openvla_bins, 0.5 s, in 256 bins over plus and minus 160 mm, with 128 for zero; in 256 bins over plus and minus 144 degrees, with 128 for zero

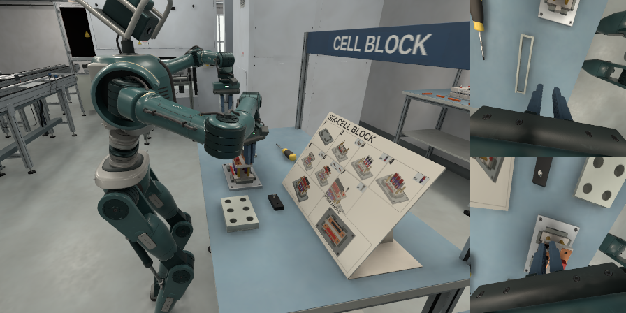R 52 12 902, 1 91 41, -76 27 -59, 8. L -37 -210 1137, 1 91 42, -98 8 -16, 20. Base. Camera 484, -1 -91 -42

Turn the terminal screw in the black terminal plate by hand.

125 128 128 128 179 151 0 128 128 128 128 128 128 46 128 128 128
